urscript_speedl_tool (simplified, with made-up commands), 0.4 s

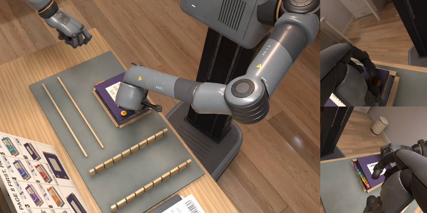R -231 917 863, 0 100 0, 93 0 -36, 18, tips 17 22 108, 26 70 109, 6 44 75, -13 40 66. L -2 1046 708, 0 100 2, -15 2 -99, 6, tips 18 -29 108, 25 -58 109, 6 -45 64, -14 -43 57. Camera 1091, 5 83 56, 100 -6 0

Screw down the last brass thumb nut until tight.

right: speedl(in_tool([0.000, 0.000, 0.000, 0.00, 0.00, 0.00]), a=5)
right: rq_move(207)
right: set_thumb([0.000, 0.000, 0.000])
right: set_index([0.000, 0.000, 0.000])
right: set_middle([0.000, 0.000, 0.000])
right: set_ring([0.000, 0.000, 0.000])
left: speedl(in_tool([0.005, -0.004, 0.000, 0.00, 0.03, 0.65]), a=5)
left: rq_move(255)
left: set_thumb([0.000, 0.000, 0.000])
left: set_index([0.000, 0.000, 0.000])
left: set_middle([0.000, 0.000, 0.000])
left: set_ring([0.000, 0.000, 0.000])
